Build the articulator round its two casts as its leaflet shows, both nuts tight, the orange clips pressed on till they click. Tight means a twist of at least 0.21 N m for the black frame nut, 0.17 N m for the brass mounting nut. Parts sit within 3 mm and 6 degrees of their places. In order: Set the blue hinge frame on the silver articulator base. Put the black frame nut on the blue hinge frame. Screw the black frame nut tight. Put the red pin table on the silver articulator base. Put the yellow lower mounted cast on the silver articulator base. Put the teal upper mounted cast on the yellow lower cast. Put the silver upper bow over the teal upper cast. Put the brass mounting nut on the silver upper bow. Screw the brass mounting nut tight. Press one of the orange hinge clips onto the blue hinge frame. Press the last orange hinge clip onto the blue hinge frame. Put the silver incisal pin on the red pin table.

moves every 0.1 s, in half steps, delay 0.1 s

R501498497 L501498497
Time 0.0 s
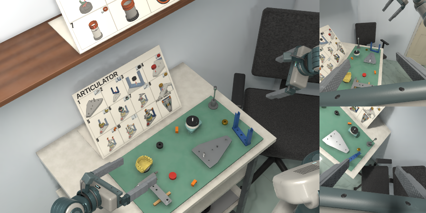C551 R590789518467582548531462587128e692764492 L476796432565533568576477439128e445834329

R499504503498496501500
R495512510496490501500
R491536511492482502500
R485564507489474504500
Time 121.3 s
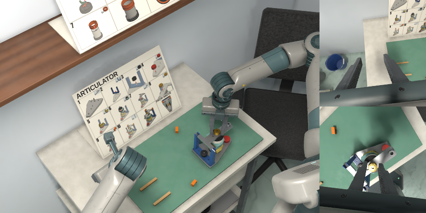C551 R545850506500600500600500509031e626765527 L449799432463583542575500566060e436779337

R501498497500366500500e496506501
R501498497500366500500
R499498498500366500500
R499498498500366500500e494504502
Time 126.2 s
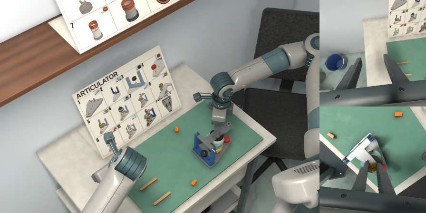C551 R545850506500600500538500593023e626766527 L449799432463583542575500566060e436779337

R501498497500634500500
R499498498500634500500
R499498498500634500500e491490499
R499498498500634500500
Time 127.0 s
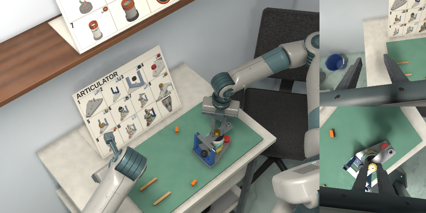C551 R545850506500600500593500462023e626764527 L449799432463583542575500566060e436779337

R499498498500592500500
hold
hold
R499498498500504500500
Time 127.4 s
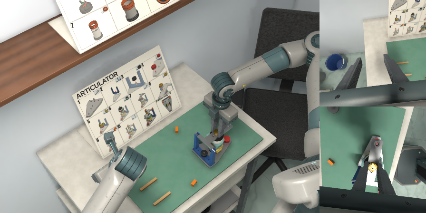C551 R545850506500600500564500423023e626764527 L449799432463583542575500566060e436779337

hold
hold
hold
R501498497500500500514
R501498497500500500508
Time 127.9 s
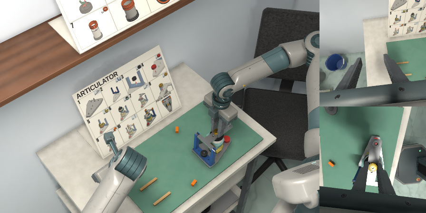C551 R545850506500600500563500422023e625764527 L449799432463583542575500566060e436779337

hold
R501498497
R501498497500476500500
R501498497500434500500e496500501
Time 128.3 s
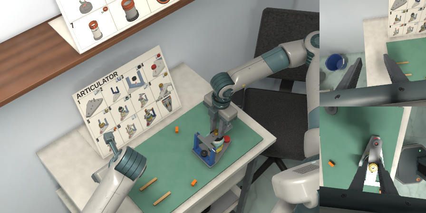C551 R545850506500600500563500422031e625764527 L449799432463583542575500566060e436779337

R501498497500396500500
R501498497500374500500
R501498497500368500500e496506501
R501498497500366500500
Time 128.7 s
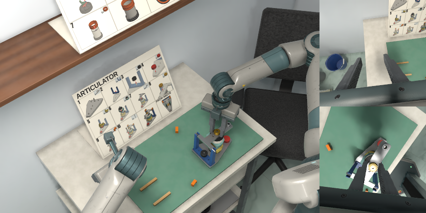C551 R545851506500600500595500470031e626765527 L449799432463583542575500566060e436779337

R501496497500366500500
R499496498501366502500e496504501
R499498498501366502500
R499498498501366502500
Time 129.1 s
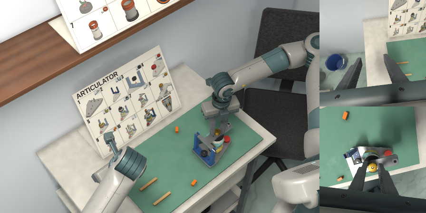C551 R545850506500600500589500546031e626765527 L449799432463583542575500566060e436779337

R501498497500366500500e496504501
R501498497500366500500
R501498497500366500500
R501498496500366500500e494504502
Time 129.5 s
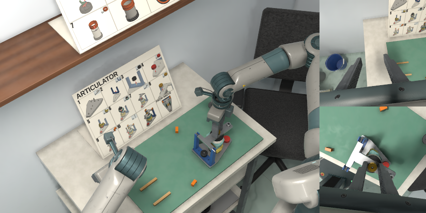C551 R545850506500600500530500595031e626767527 L449799432463583542575500566060e436779337

R501498497500366500500
R501498497500366500500
R501498497500366500500e496504501
R501498497500366500500
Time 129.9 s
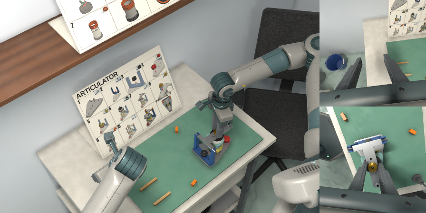C551 R545850506500600500454500589031e626768528 L449799432463583542575500566060e436779337

R499498498500366500500
R499498498500366500500e494504502
R499498498500366500500
R501498497500366500500
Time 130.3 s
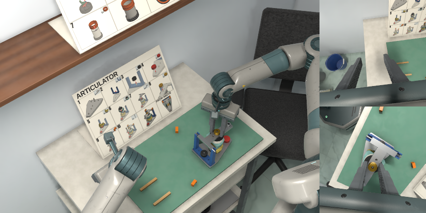C551 R545851506500600500405500530031e626768528 L449799432463583542575500566060e436779337

R501498497500366500500e496502501
R501498497500366500500
R501496497500366500500
R501496497500366500500e496502501
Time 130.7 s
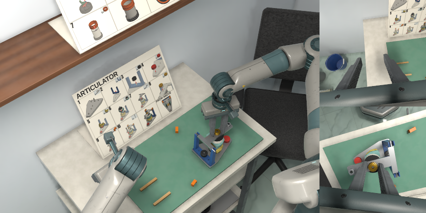C551 R545851506500600500411500454031e626769528 L449799432463583542575500566060e436779337

R501498497500366500500
R501498497500366500500
R501498497500390500500e496502501
R501498497500432500500
